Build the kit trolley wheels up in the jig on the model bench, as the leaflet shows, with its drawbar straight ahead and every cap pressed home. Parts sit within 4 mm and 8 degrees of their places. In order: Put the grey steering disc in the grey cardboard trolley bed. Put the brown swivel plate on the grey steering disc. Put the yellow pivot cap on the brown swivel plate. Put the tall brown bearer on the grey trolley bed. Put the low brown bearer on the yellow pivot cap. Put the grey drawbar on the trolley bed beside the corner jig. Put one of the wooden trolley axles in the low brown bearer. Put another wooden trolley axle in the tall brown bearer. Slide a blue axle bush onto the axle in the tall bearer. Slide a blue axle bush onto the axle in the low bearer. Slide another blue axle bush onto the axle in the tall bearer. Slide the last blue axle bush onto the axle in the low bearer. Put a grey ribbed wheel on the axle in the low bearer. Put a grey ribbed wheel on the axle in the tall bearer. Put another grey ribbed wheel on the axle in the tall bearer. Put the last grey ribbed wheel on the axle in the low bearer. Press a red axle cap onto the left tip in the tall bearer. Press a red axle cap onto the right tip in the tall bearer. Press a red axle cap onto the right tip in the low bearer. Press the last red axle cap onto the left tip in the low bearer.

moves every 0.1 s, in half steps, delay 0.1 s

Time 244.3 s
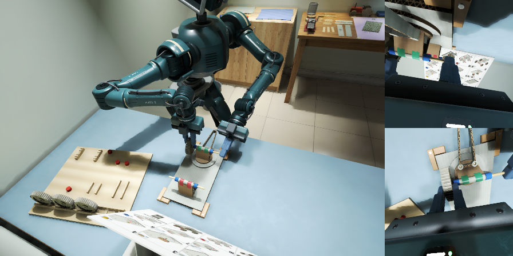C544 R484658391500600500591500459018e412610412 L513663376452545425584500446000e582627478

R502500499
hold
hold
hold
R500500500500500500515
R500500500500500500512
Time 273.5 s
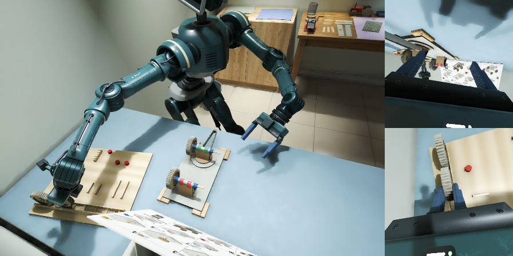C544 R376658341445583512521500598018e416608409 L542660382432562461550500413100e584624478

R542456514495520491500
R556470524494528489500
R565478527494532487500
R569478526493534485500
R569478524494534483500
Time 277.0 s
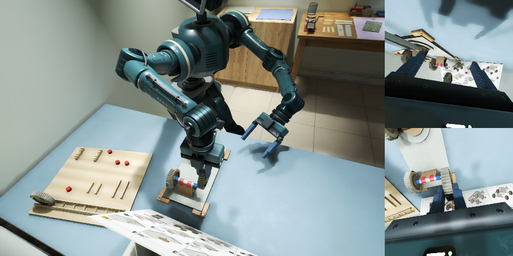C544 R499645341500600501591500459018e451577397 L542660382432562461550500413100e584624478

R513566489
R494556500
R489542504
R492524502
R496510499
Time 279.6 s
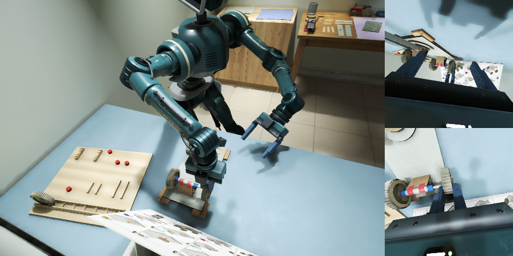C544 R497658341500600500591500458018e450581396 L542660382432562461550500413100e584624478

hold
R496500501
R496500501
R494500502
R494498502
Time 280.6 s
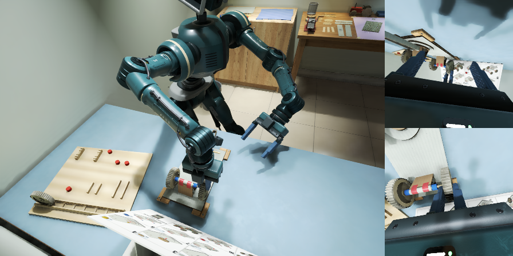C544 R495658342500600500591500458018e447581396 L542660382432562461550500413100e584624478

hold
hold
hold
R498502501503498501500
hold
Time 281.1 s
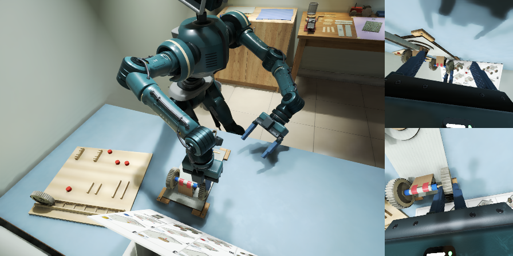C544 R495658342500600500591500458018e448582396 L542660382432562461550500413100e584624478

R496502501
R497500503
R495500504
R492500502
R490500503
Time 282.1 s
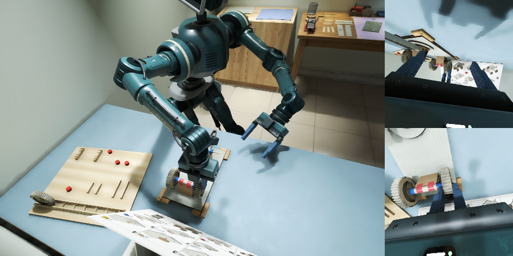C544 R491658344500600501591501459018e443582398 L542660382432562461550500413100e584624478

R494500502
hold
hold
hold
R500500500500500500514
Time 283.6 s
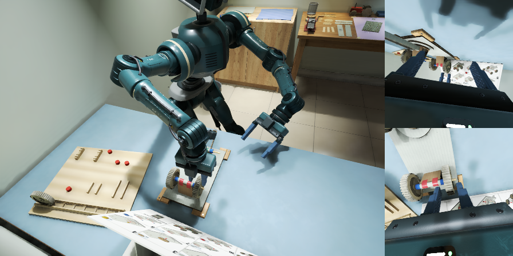C544 R490649345500600500592500460034e440579400 L542660382432562461550500413100e584624478

R428478536504476499500
R426494538504474499500
R437498533504478499500
R442498529504480501500
R448500527503482501500e454566519
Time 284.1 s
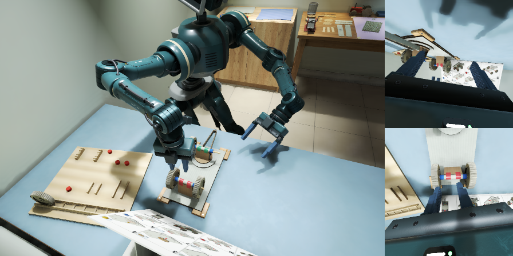C544 R473644353501600502598499478034e421591407 L542660382432562461550500413100e584624478

R457500524503484501500e466544519
R462500520503486501500e476500523
R462498519503486501500
R460498519503486501500e483448533
R451502518507482502500
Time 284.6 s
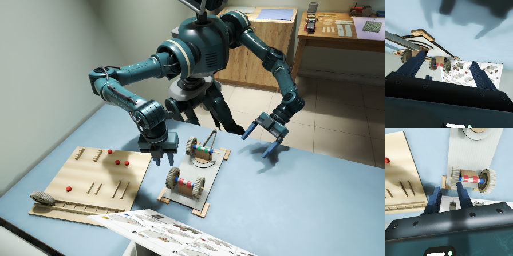C544 R462644358500600504600500493034e414591414 L542660382432562461550500413100e583624478

R440502515512474505500
R432504511514468506500
R432506509515468508500
R432506509515468508500
R432504509515468508500
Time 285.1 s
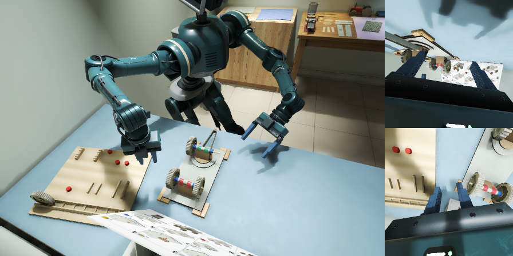C544 R446645362493599514598504518034e411586419 L542660382432562461550500413100e583624478

R430504510515468508500
R432504509515468508500
R432506509515466508500
R432506509515466508500
R432504509515468508500
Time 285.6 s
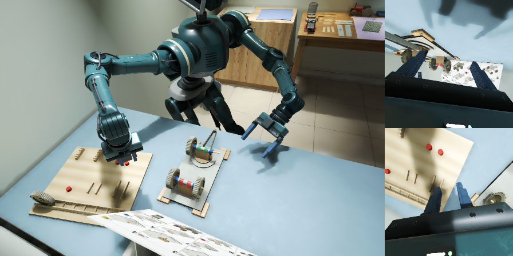C544 R427646364481595524588505547034e411584421 L542660382432562461550500413100e583624478

R431502507515468508500
R430504506515468508500
R430504506514468506500
R430504504513468508500
R430506497514468510500
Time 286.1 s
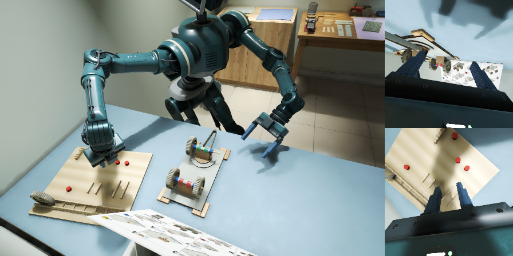C544 R409647366468590529570502571034e411583422 L542660382432562461550500413100e583624478

R427510483513468513500
R423514470510470518500
R422516460509470520500
R423516456509470520500
R425516455509472520500
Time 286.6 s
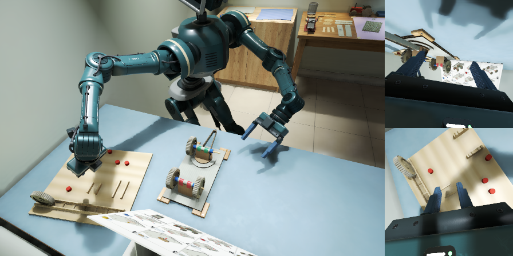C544 R389650359448581527548502588034e413588416 L542660382432562461550500413100e583624478

R425516455509472520500
R425516455509470520500
R424516453507470521500
R431520455505476515500
R440526463503486510500
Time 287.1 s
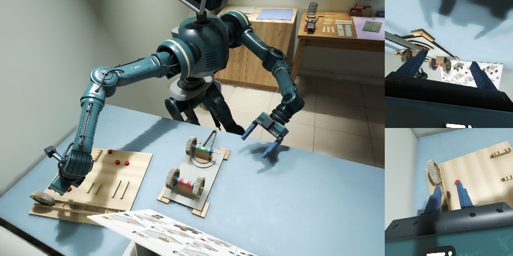C544 R369654347429568517524501597034e416600410 L542660382432562461550500413100e583624478

R453526473500494506500
R465524484
R482516491498498501500
hold
R499500498
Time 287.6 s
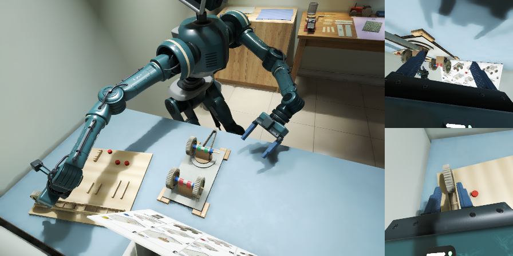C544 R360660342426566514519500598034e418612407 L542660382432562461550500413100e583624478

hold
R500500500500500500503
R496502501
R494506502500502500496
R492508502500502500494
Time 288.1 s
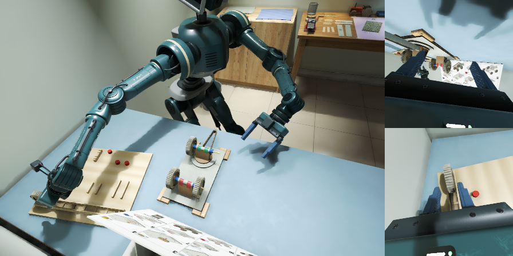C544 R359660343426566514519500598037e418613407 L542660382432562461550500413100e583624478

R492508502
R490508503
R490508503
R492508502
R492508502
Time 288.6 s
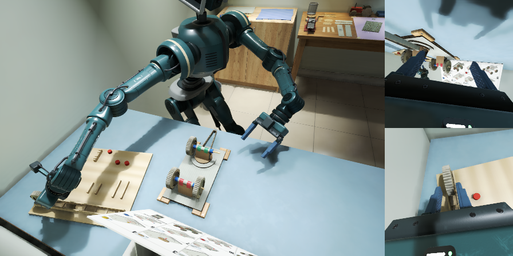C544 R357662343426566515520500598031e418614407 L542660382432562461550500413100e583624478

R490508503500500500503
R490508501
R492508501500500500494
R492508502
R492506502
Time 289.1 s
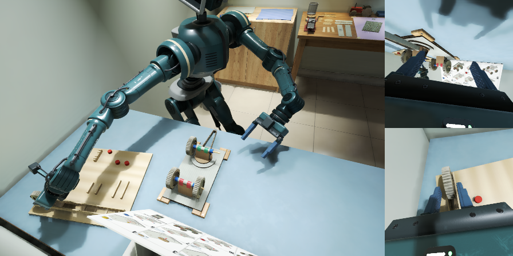C544 R355664344426566515520500598028e419616406 L542660382432562461550500413100e583624478

R495506504
hold
R498500501
hold
hold
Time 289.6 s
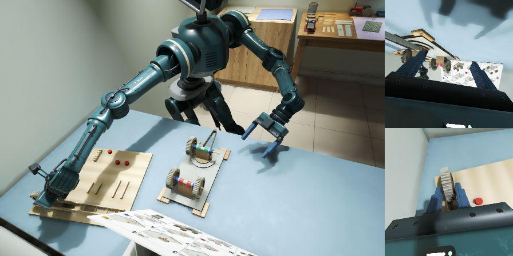C544 R354665344426566515520500598028e419616406 L542660382432562461550500413100e583624478

R500500500500500500491
hold
hold
R500500500500500500492
hold
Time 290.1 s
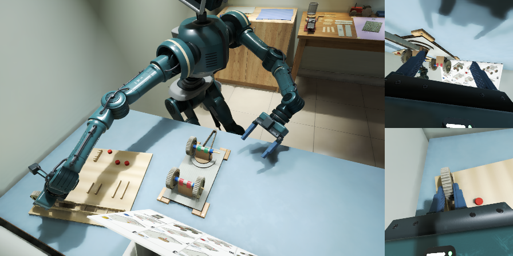C544 R354665344426566515520500598018e419616406 L542660382432562461550500413100e583624478

R500500500500500500492
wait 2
R502482499
R504464499500502500500
R514448504499504498500
R528448510498508492500
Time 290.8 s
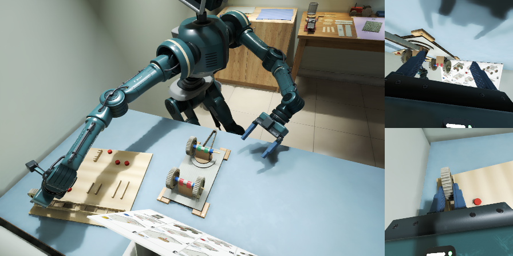C544 R355659344427567515521500598018e418612407 L542660382432562461550500413100e583624478

R550456524494516487500
R568472535492524482500
R575482543493528477500
R577486543492530475500
R577484543491530478500
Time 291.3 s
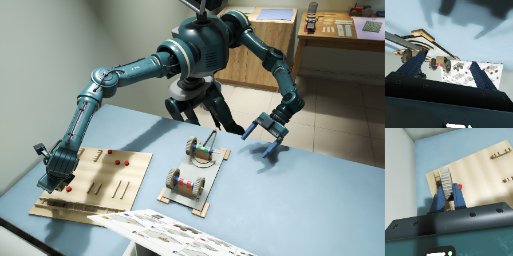C544 R371651353442578524540502592018e414593413 L542660382432562461550500413100e583624478

R579482542491530478500
R580482539491530478500
R581482535491530480500
R581482531489530485500
R582482526486532490500
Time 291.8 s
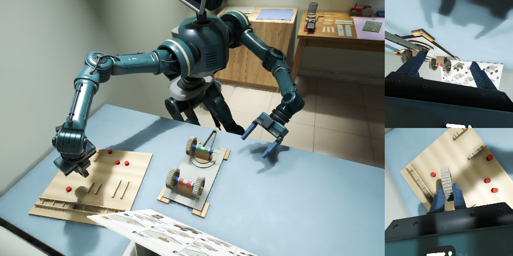C544 R392646363463589528563502578018e411583421 L542660382432562461550500413100e583624478

R581480522485534492500
R579482519485534492500
R581482518486532490500
R583482517486532490500
R581482518485534492500
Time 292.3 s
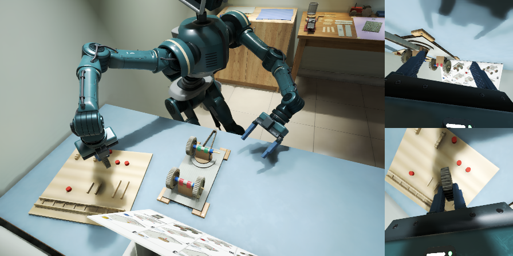C544 R413641369478594525583505555018e409579427 L542660382432562461550500413100e583624478

R581482518485534492500
R582482520485532492500
R579482519485532492500
R578482519487532492500
R579480519486532490500
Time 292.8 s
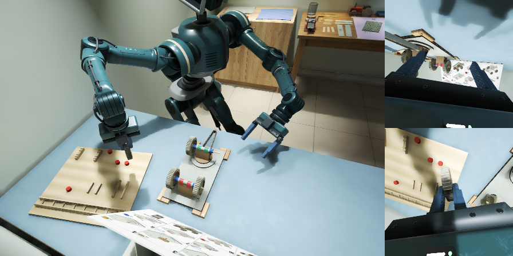C544 R434637374490598517596505527018e407576432 L542660382432562461550500413100e583624478

R579482519485532492500
R579482519485532492500e506482513
R583484517487532492500
R588488514490530495500
R595494507493528498500
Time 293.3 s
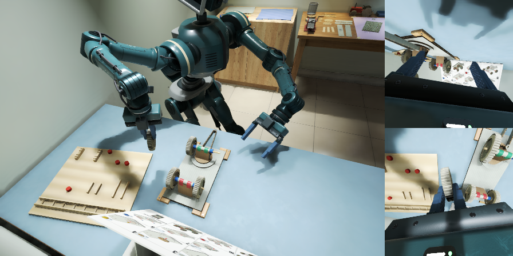C544 R456632379499600506600501499018e409572433 L542660382432562461550500413100e584624478

R602500503496528499500
R605502500496528499500
R604504498496526499500e552484447
R602504499497526499500
R602504499497526499500
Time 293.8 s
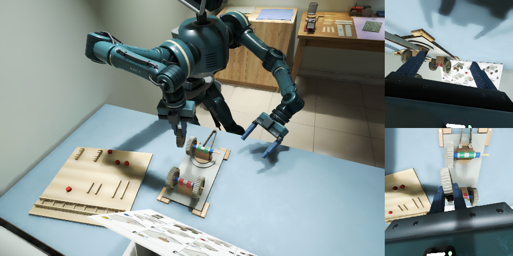C544 R483633379499600503597502474018e422568420 L542660382432562461550500413100e584624478

R602506499496526499500
R602510497496522499500
R596530490497514499500e592472466
R584552481
R579566477e575520451
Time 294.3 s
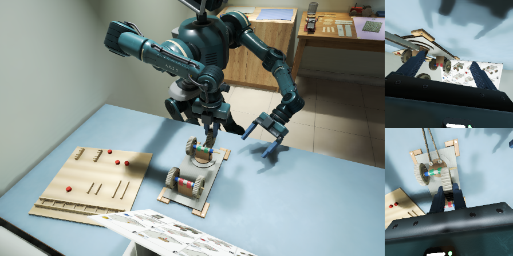C544 R508639378499600501591502459018e446561410 L542660382432562461550500413100e584624478

R571568479e559540447
R540568487e531544459
R510564497
R492550501499500498500
R490536501
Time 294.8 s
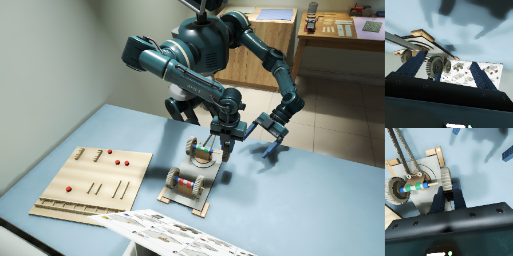C544 R517656376500600501591501459018e454569401 L542660382432562461550500413100e584624478

R492520502
hold
hold
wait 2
R496500501
R493500504
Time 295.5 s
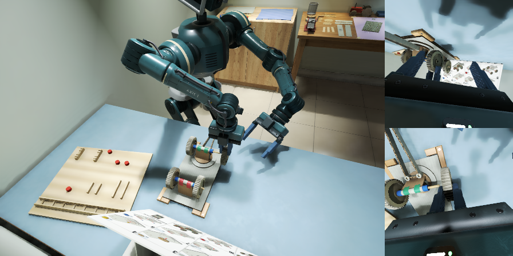C544 R516658376500600501591501459018e453570401 L542660382432562461550500413100e584624478

R489502506499500498500
R489502506
R493502504
hold
hold
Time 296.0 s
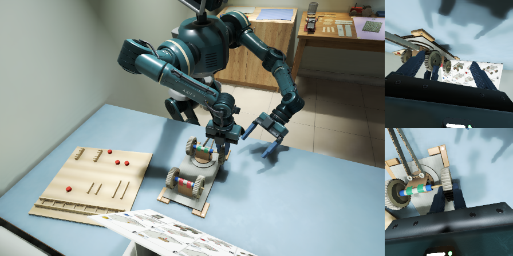C544 R514658377501600500591500459018e451570401 L542660382432562461550500413100e584624478

hold
R500500500498500501500
R501500502
R499500503
hold
R498500501
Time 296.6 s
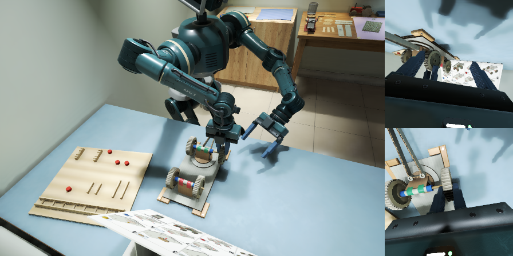C544 R514658378500600499591500459018e451570401 L542660382432562461550500413100e584624478

R496500501
hold
R496500501
R494500502
R494500502
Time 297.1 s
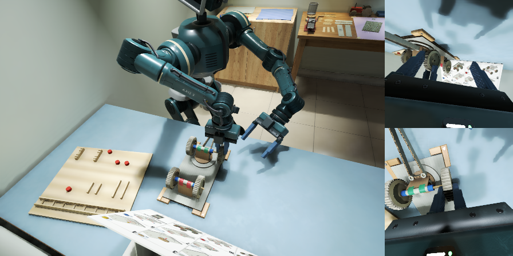C544 R513658378500600499591500459018e450570402 L542660382432562461550500413100e584624478

R495500504
R495500504
hold
R498500501
R498500501501500502500
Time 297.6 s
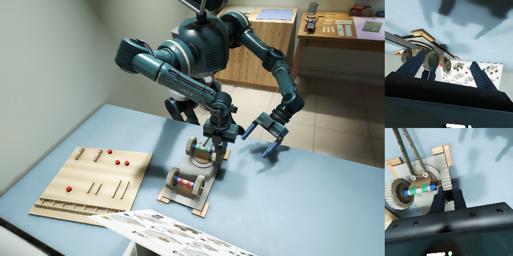C544 R512658379500600499591500459018e449570402 L542660382432562461550500413100e584624478

hold
hold
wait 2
R498500501
R496500501
R494500502
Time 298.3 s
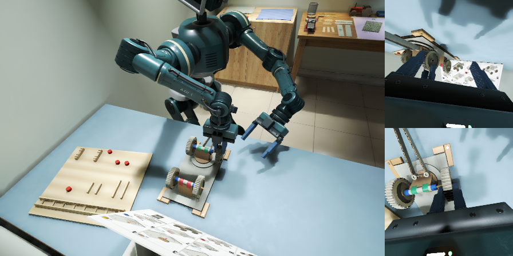C544 R511658379499600500591500459018e448570402 L542660382432562461550500413100e584624478

R494500502
R493500504
R491500505
R489500504
R489500504
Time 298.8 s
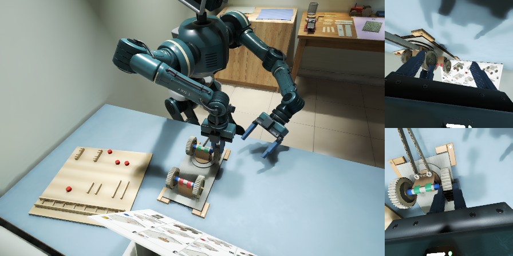C544 R509658380500600500591500459018e446570403 L542660382432562461550500413100e584624478

R489500506
R491500505
R493500504
hold
R498500501
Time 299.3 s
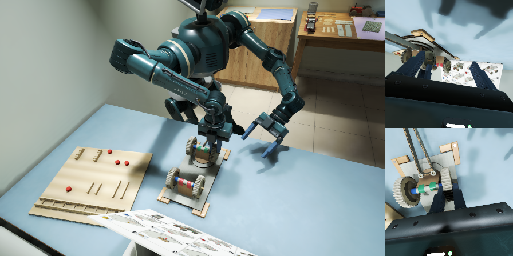C544 R507659381499600500591500459018e444570403 L542660382432562461550500413100e584624478

hold
hold
hold
R500500500499500498514
R500500500499500498512
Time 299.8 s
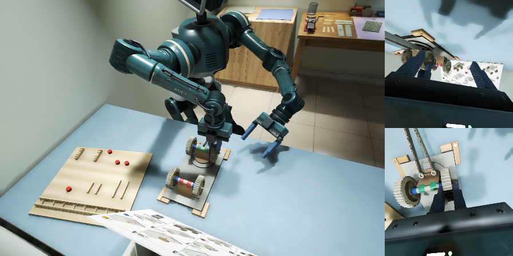C544 R507659381500600500591500459019e443571404 L542660382432562461550500413100e584624478

hold
hold
hold
hold
R500484500 L512488505500500500493
R500464500 L526476510
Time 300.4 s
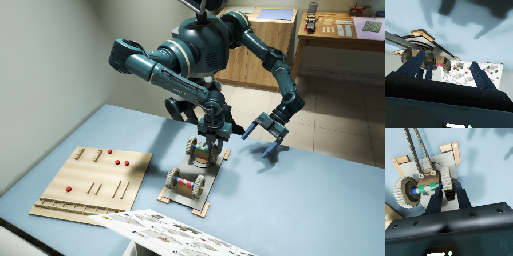C544 R507658381500600500591500459030e443570404 L543660382432562461550500413094e584624479

R498442501500500500504 L542460520500500500492
R490432501503496501500 L552450525
R459448503503486501497 L552452523496504495492
R428472504502476499500 L544464519494510489500
R407490505504470499500 L530480515492516482492
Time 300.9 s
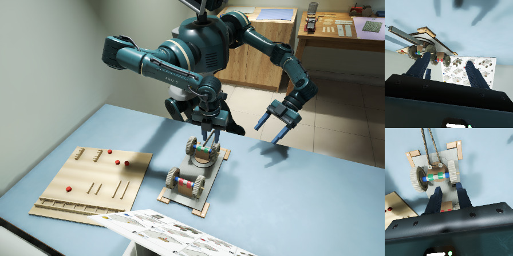C544 R499644381500600501595500468031e431572409 L555649388433564462547496412078e594619484

R403494506504466501500e415548536 L519492513490518476500
R402498508505464503500e431518552 L516498510490520474495
R401498511505466503500 L516500510490520474493
R400498509504466501500 L513500508490520474500e502476499
R397498508504466501500 L516498510489520472497
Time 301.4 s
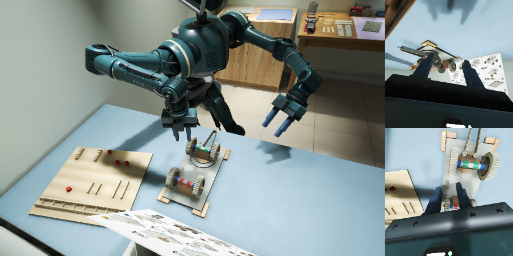C544 R474643383501600505600499498031e412578423 L560648391443575466528479406063e595614484

R406500501508466506500 L516498510489520472500
R418504495511468509500 L516500510489520472500
R425508488512468511500 L517500507490522474500
R427510488514470510500 L517498507490520474496
R427510488514470510500 L517498507489520472500
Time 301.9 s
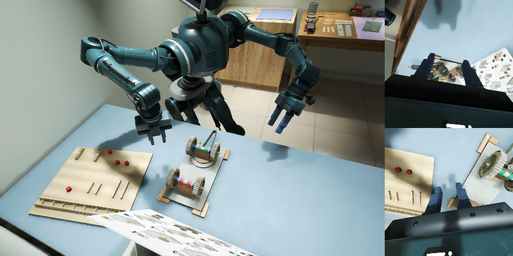C544 R452644381492599513596504527031e408576430 L564647393456584468503465406056e597609485

R429510487514470512500 L517498507489520472500
R428508485514470512500 L517496507490520474500
R430508485514470510500 L517496507490520474496
R427508483514470510500 L517498507489520472500e509478510
R428508485514470510500e504502494 L517496507489520472500
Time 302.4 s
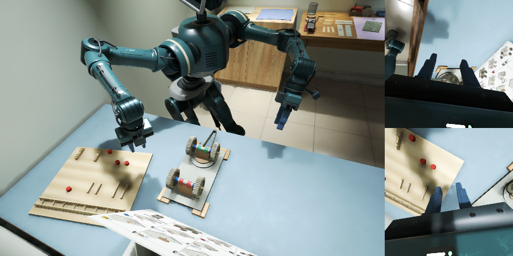C544 R433646377479595522584507553031e408577429 L568647395472590465476459412052e599605487

R428508485514470510500 L517496507490520474500
R430506485512468511500 L516494505490520474495
R430508485514468510500 L517498507490522474500
R430506485514470510500 L515496508489522472500
R430506485514470510500 L517496507489520472500
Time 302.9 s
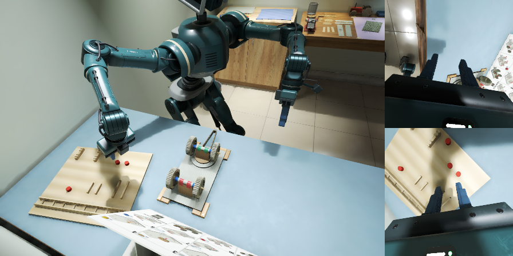C544 R414648373464590526566505575031e409578427 L573646397488591460450460423047e602600490

R429506483512470511500 L516494505488520475496
R429506483514470510500 L514494506490520474500
R429506483514470510500 L514496506490520474500
R424514480510470511500 L514494504490520474500
R419524478509470514500 L516494505489520472496
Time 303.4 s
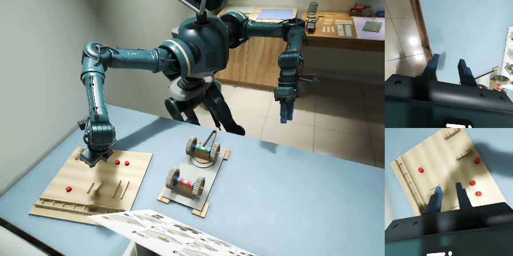C544 R395651368449583524543500590031e410579425 L577644398501588452428467439043e605597494

R414534473507470517500 L517494507489520472500
R411538472506470517500 L514496506490520474500
R411538470504470518500 L516494505490520474500
R411538472503472516500 L514492504488522475495
R429546476502480512500 L514494506489520472500
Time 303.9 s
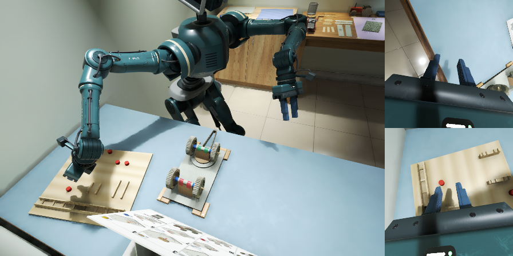C544 R372660361432573513517499598031e411585421 L581642400512580442412482457034e609595498

R450550480500490506500 L514496506490520474500e510484518
R470546486499496503500 L514494504490518476500
R483534493 L512494505491516480500
R492518496 L508496504493512485500
L507496502495508491503
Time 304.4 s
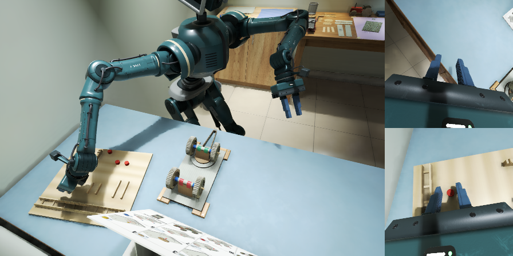C544 R364670358430571510513499599031e411592417 L584641401518572433404498472034e611592502

L503498501498504494500
L500500500499500498495
L500500500500500500500
hold
L500500500
